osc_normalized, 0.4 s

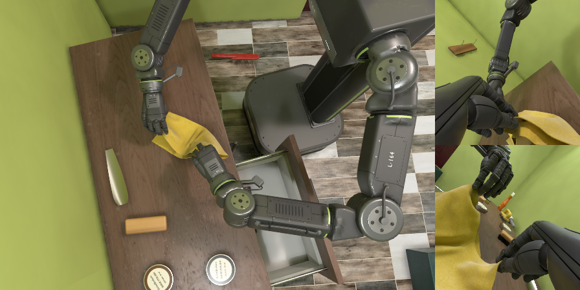R 605 129 867, 7 48 -88, 15 86 48, 0, tips 12 37 105, 19 43 106, 3 41 106, -11 39 102, -24 39 92. L 506 227 913, 13 -48 -87, -23 84 -50, 0, tips 12 -35 106, 17 -44 106, 3 -43 107, -11 -38 103, -24 -39 92. Camera 528 391 1719, -7 -21 -98, -96 27 1

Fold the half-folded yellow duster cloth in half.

[0.005, 0.075, -0.200, 0.000, 0.000, 0.000, 1.00, 0.000, 0.000, 0.000, 0.000, 0.000, 0.000, 0.000, 0.000, 0.000, 0.000, 0.000, 0.000, 0.000, 0.000, 0.000, 0.000, 0.000, 0.000, 0.000, 0.000, 0.000, 0.99, 0.000, 0.000, 0.000, 0.000, 0.000, 0.000, 0.000, 0.000, 0.000, 0.000, 0.000, 0.000, 0.000, 0.000, 0.000]
